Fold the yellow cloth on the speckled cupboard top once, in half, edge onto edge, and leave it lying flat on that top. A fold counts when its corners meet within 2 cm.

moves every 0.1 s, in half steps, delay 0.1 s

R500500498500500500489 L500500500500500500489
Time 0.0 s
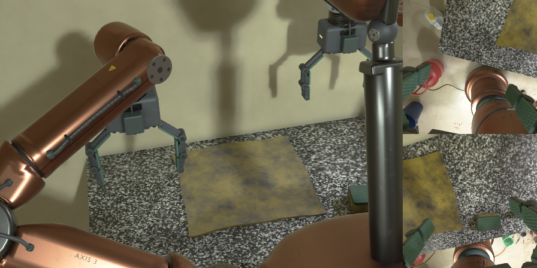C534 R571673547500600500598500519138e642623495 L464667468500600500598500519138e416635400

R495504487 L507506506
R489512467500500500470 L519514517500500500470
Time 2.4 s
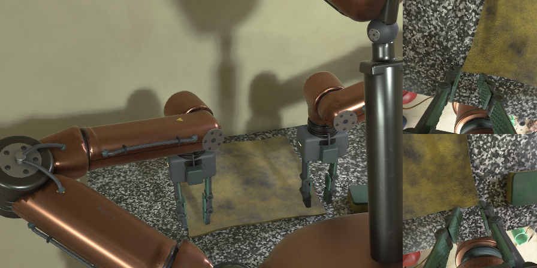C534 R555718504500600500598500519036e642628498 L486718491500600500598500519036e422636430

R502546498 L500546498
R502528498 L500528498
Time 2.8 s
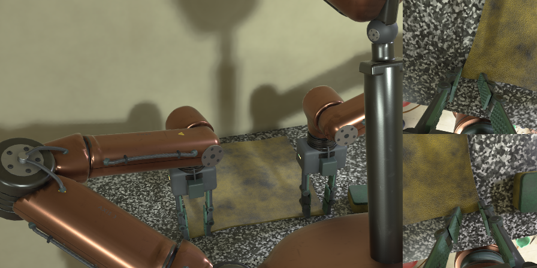C534 R556723504499600500598500519036e641630500 L487723491500600501598500519036e422637431

hold
hold
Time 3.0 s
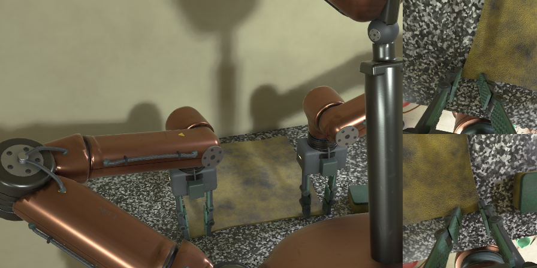C534 R555723504499600500598501519036e641630500 L487723491500600501598500519036e422637431

R498508498500500498490 L502506500498500500490
R497506497498500498490 L504506501498500502490
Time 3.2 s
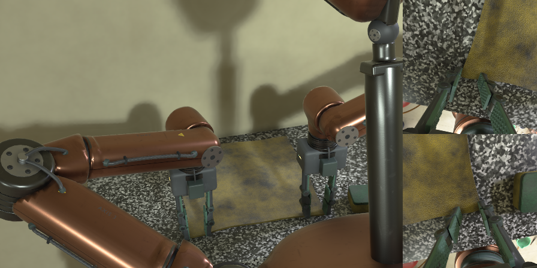C534 R555723504499600501598500519035e641630500 L487723491500600501598499519035e422637431

R493506496498500500490 L508506502498500502490
R492506498498500500490 L508506500498500502490
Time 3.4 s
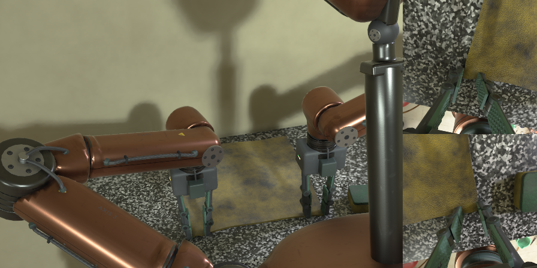C534 R555723504500600500598500519026e641630500 L487723491501600500598499519025e422637432

R490506498500500500490 L510506500500500502490
R490506498500500498490 L510506500500500502490
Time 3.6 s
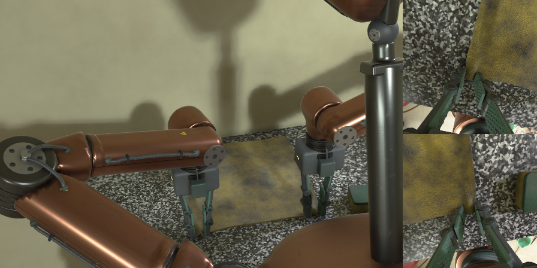C534 R554723504499600500598501519018e640630500 L488723491501600500598499519018e422637432

R491504496500500498492 L508504500500500502492
R491504496498500498494 L508504500498500500494
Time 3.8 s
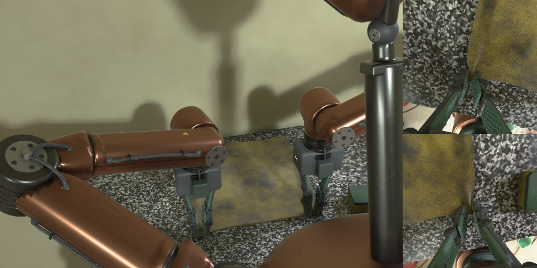C534 R553723504499600501598500519010e639630501 L489723491500600501598500519010e423637433

R495502497498500500495 L506504499498500500495
hold
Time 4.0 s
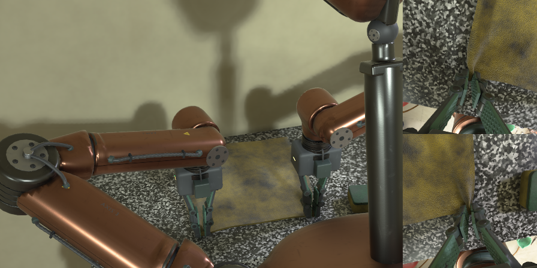C534 R552723503500600500598500519007e638630501 L490723491500600500598500519008e423637434

R498502500
R500502500500500500500
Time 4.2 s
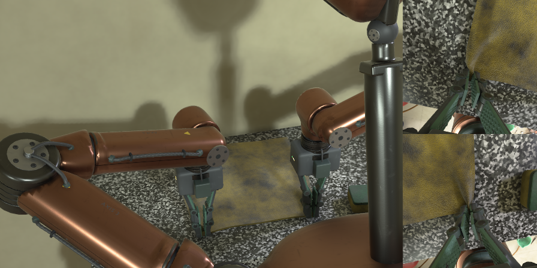C534 R552723503500600500598500519004e638630501 L490724491500600500598500519006e423637434

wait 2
R500476500 L500476500
R500446500 L500446500
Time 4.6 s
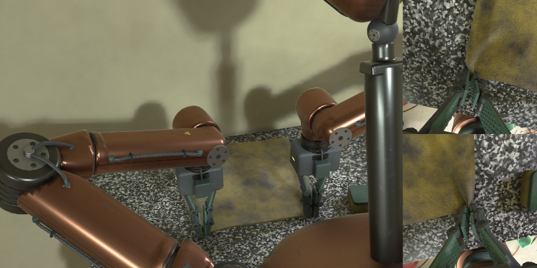C534 R552723503500600500598500519004e638630501 L490724491500600500598500519006e424637434

R500406502e514460472 L500406502
R500378500502500500500e512448464 L500378500502500500500
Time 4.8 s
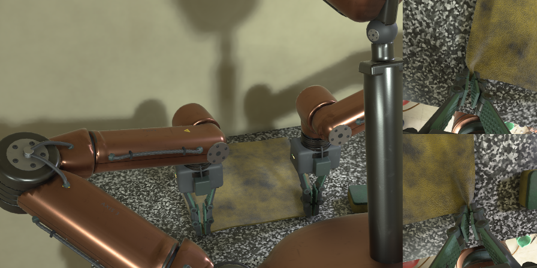C534 R552719504500600500598500519004e639628499 L490719492500600500598500519006e424635433

R500364502506500501500e514444458 L500364502508500502500
R499360504512500501500e512444456 L499360504512500503500e510458465
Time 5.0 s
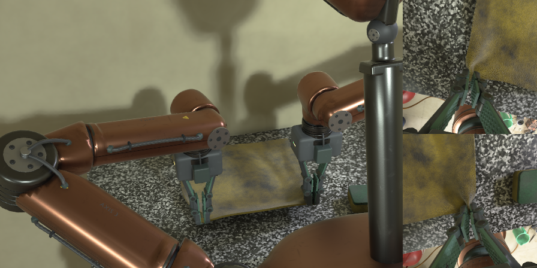C534 R552708504499600501598501519004e640623496 L490708492500600501598499519006e424632430

R499360506514500501500e514448456 L499360506514500503500
R499358504516500502500e508448455 L501358506516500503500
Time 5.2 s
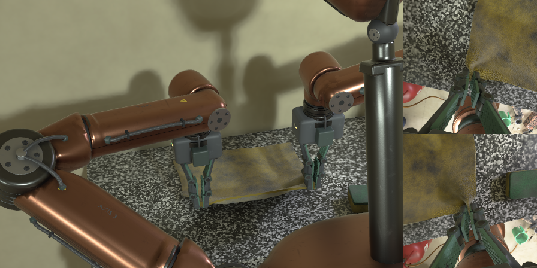C534 R552699504499600503598500519004e641621494 L490700492500600504598499519006e424630428

R500360502516500503500e508452457 L502358502515500505500
R500360500518500504500e506454456 L500360500515500505500
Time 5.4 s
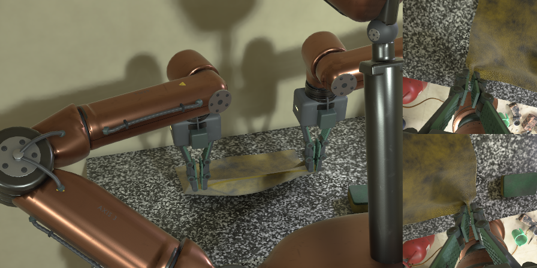C534 R552688504498600508598500519004e642616490 L490688493499600508598499519006e425627426

R500360498518500504500e502454455 L501358496518500504500
R501358496518500502500e497466467 L501360496518500504500e514478493
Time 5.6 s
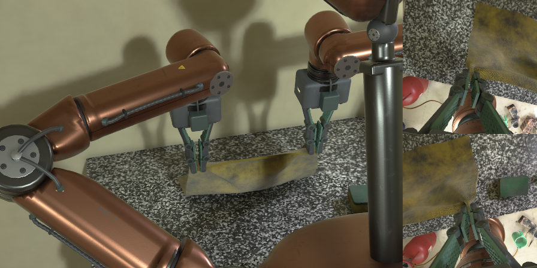C534 R552673505497599514598500519004e643611484 L490673493498599514598500519006e427622423

R499360506518500502500e490478481 L499362506518500504500
R496370520516500502500e480482487 L495372521514500503500
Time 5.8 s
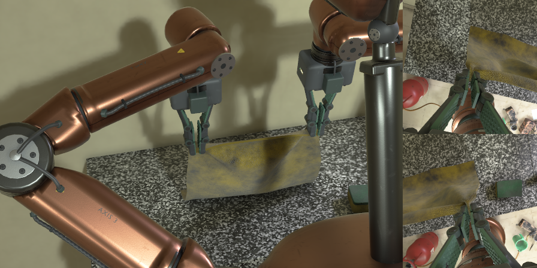C534 R552664504496598518598501519004e643609483 L490664492497598518598500519006e428621422

R491414549 L491414549
R488468573502500500500 L486466573502500502500
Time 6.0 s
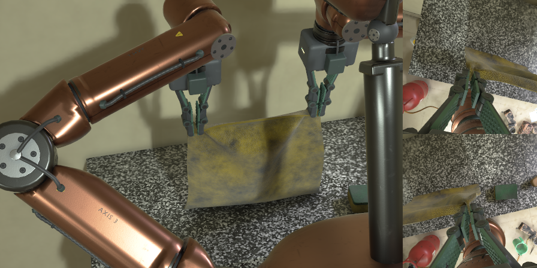C534 R551650506495597523598500519004e640607482 L489651494496597523598499519006e431618424

R482532588496500499500 L482530588496498501500
R483578593494500499500 L481576592494498501500
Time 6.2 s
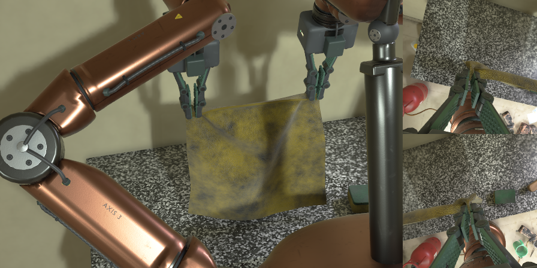C534 R550648512495597523598500519004e638609484 L488648500496597523598500519006e433618428

R482598590494500499500e481546549 L482598590494500499500
R482600590494500499500e477546546 L482602588494500499500
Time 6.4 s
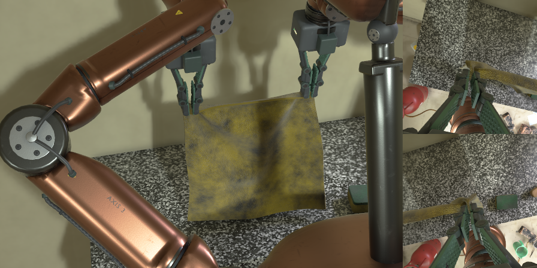C534 R549653518496598521598500519004e637611487 L487653506496598521598500519006e433619431

R481600592494500501500 L482604590494500499500
R483606593492500498500 L483606593492500498500
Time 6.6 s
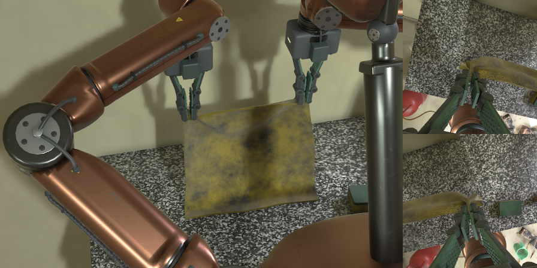C534 R548661526497598519598500519004e635615491 L486661514496598519598500519006e433622435

R484608591492500500500 L483610593492500498500e517532563
R485608587492500498500 L482610588492500498500
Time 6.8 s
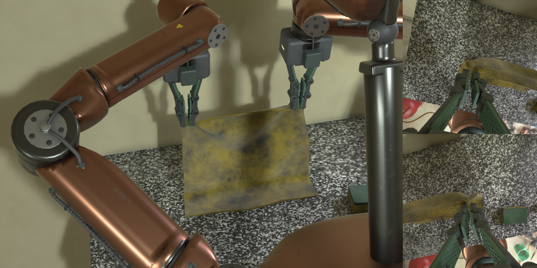C534 R546672536497599516598500519004e631622497 L484672523497599516598500519006e435626443

R483606586492500500500 L482608588492500498500
R484604591494500499500 L482606590494500499500
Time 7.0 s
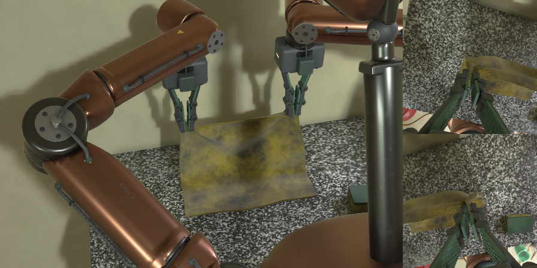C534 R544681543498599513598500519004e627627501 L482681531497599513598500519006e437629449

R481600596494500501500e446562539 L481602596494500499500
R483596593494500499500e443560534 L481598592494500499500
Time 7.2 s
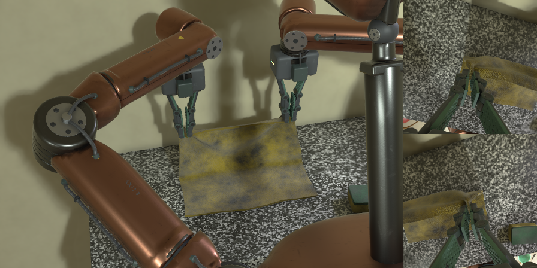C534 R543690550498599511598500519004e623633504 L481690538498599510598500519006e439633455

R490598555e468552526 L490600555
R498600508e504544519 L498602508
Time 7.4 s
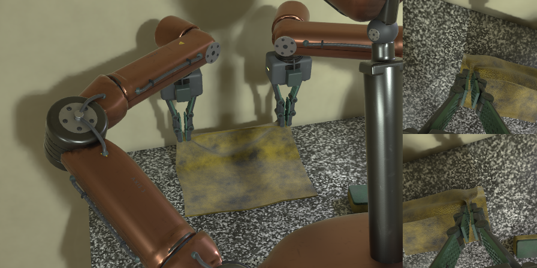C534 R541698558499600508598500519004e618637507 L479698546499600508598500519006e442637461

R512582445500500500500e543520508 L510584447500500500500
R520552402498500502500e562496496 L520554402500500500500e450500448
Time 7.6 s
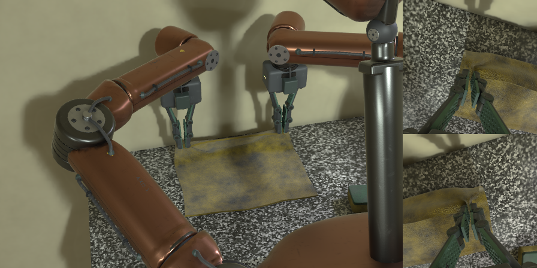C534 R541707559499600508598499519004e621640508 L479707547498600507598500519006e440640460

R524530382496500501500e564484488 L523530380498500500500e448492437
R524518382e554480486 L522518382496500499500e457484437
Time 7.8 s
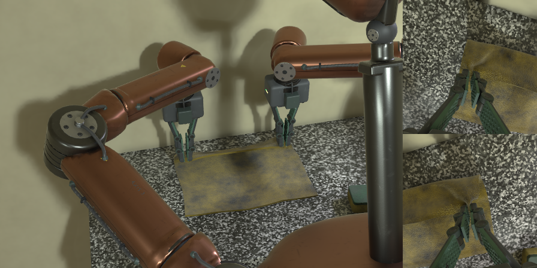C534 R543711550499600508598500519004e627639507 L481711538498600507598500519006e435639455

R520514400494500499500 L520514400e465490447
R516512420 L516512421
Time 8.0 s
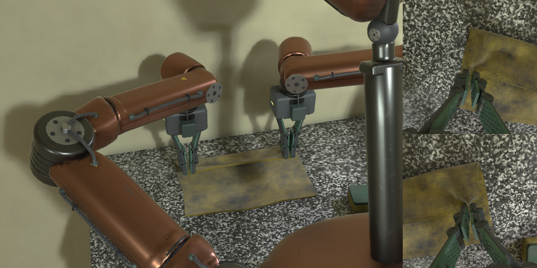C534 R545712540498600508598500519004e631637506 L483712528498600507598500519006e432638450

R511506449 L509508449496500499500
hold
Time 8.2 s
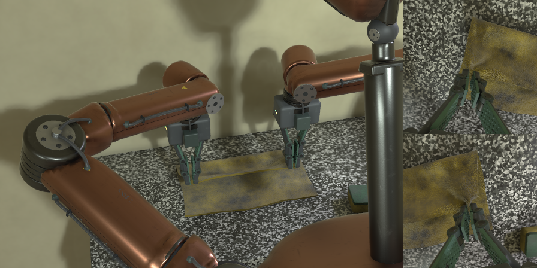C534 R546713534499600506598500519004e633636505 L484714522499600506598500519006e430638447

R502500492
hold
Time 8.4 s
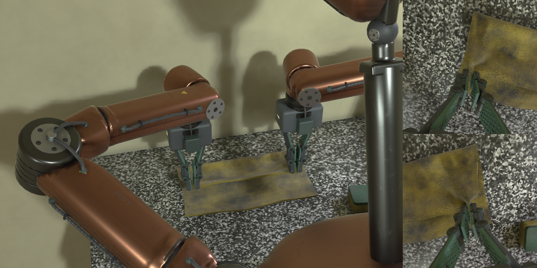C534 R546713532499600506598500519004e633636505 L484714520499600506598500519006e430638447

L500498500
hold
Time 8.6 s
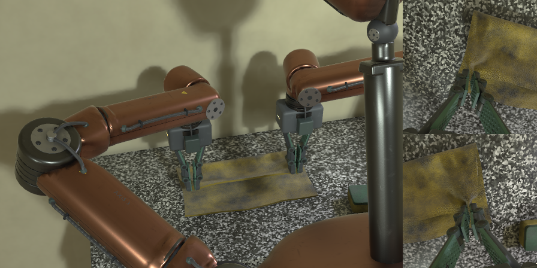C534 R547714532499600505598500519004e633636505 L484714520499600505598500519006e430638447

hold
R504502482 L503502486
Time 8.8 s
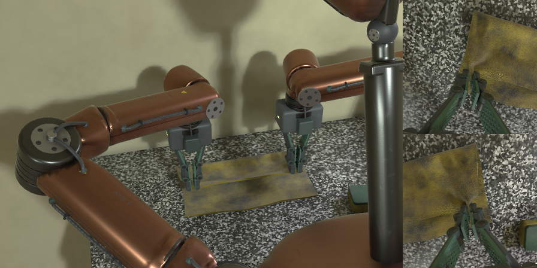C534 R546713532499600506598500519004e633636505 L484714520499600505598500519006e430638447

R508504465500502500500 L508504473
R511506451 L510506463500502500500
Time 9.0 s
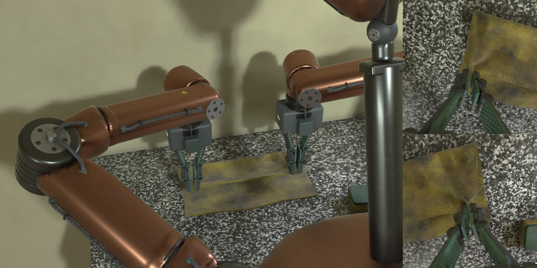C534 R547714530499600506598500519004e634636505 L485714519499600505598500519006e429638446

R513506450500504500500 L511506461
R512508454 L510508465500504500500
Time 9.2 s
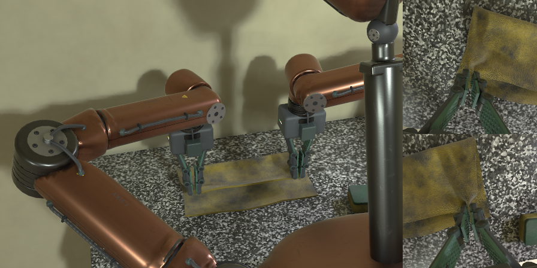C534 R548714526499600506598500518004e635636504 L486715515499600505598500518006e428638444

R511508461 L507508469
R507504471 L505504477
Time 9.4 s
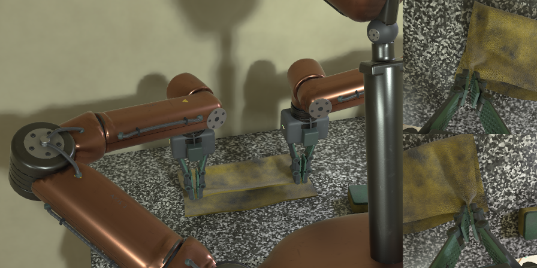C534 R549715522499600506598500517004e637635504 L486716513499600505599500517006e427638443

R504502480498502500510 L503502484500500500508
R505500489 L502500492
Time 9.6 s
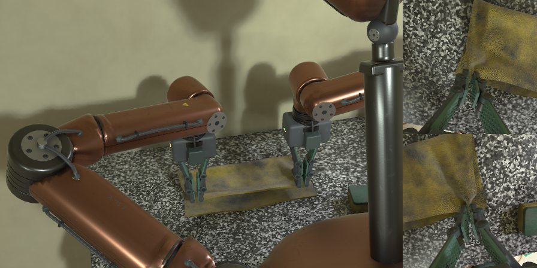C534 R549715521499600506598500517004e637635504 L487716511499600505599500517006e427638442

R505500497500500500523 L497500495500500500520
R508500500 L495500497
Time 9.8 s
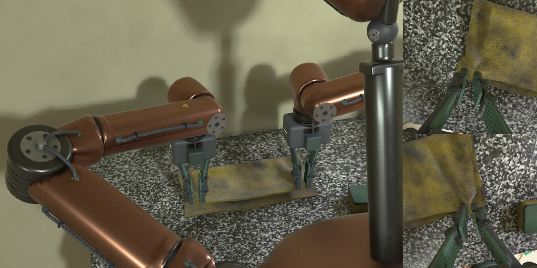C534 R550716520500600505599500517017e638635503 L487716511499600505599500517020e427638442

R510500500500500502525e511498496 L490500498500500500522
R512500501e513496495 L488498497
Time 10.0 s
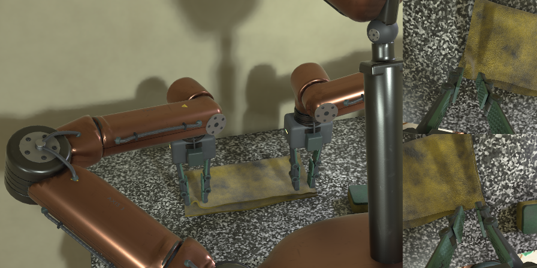C534 R550716520499600506599500517033e638635503 L486716511499600505599500517034e426639441

R512494501500500500523 L488494497500500500522
R512480501 L488480497
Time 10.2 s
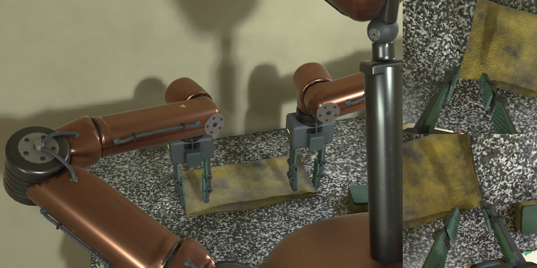C534 R551716520499600505599500517046e640635503 L485716511499600506599500517050e426638441

R510460500500500500524 L490460498500500500520
R513430499 L489430493
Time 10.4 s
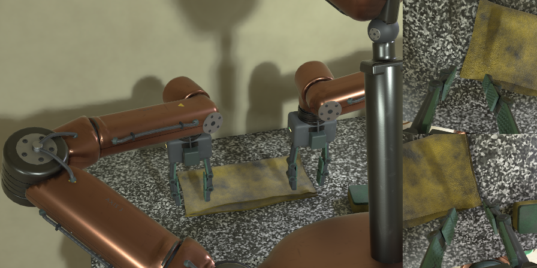C534 R552713520499600505599500517063e640634502 L484714510499600505599500517059e426638440

R515406495500500500517 L488406489500500500521
R521392490e519458469 L485394484
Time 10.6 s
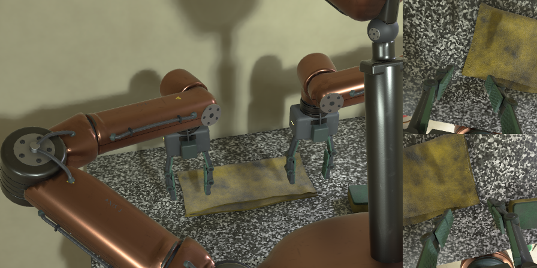C534 R553706520499600505599500517074e642631500 L483706510499600506599500517075e425636438

R523392487500500498510e520456467 L482392480498500500509e505468470
R523410487e517464471 L484410480
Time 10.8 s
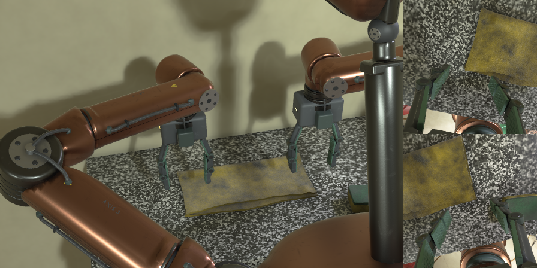C534 R555699520499600506599500517081e643630499 L482700509499600506599500517081e425635436

R521430488e515474477 L485428482
R514458493e509484486 L490458488
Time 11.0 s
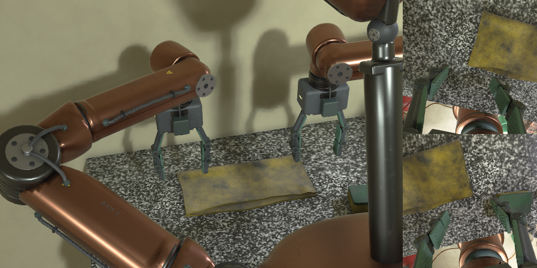C534 R557692518499600506599500517084e645626496 L480692507500600505599499517084e425632434

R507480497498500500500 L495480495
hold
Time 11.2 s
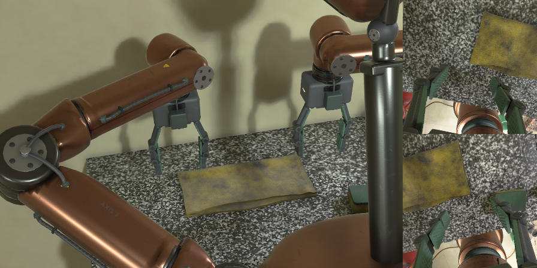C534 R558688518499600506599500517084e646624494 L479688506500600505599500517084e425631432

hold
hold
